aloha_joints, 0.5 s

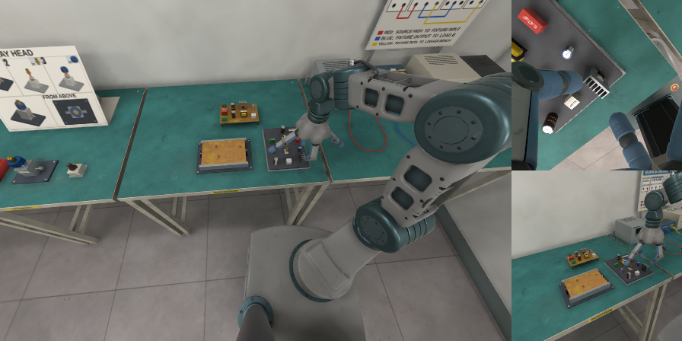R joints 54 -82 6 117 0 57 -161, 441 19 87, 0 0 -100, -99 -16 1, 47, tips 0 -33 157, 124 0 138, 0 33 157, -124 0 138. Torso joints 505. Camera 7 168 661, 50 4 -86, 7 -100 0
[0.935, -1.430, 0.103, 2.042, 0.002, 1.003, -2.810, 0.29, 0.000, -0.033, 0.157, 0.124, 0.000, 0.138, 0.000, 0.033, 0.157, -0.124, 0.000, 0.138, 0.505]

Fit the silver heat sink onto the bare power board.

[0.942, -1.434, 0.151, 2.091, 0.008, 0.900, -2.815, 0.29, 0.000, -0.034, 0.157, 0.123, 0.000, 0.138, 0.000, 0.033, 0.157, -0.123, 0.000, 0.138, 0.505]
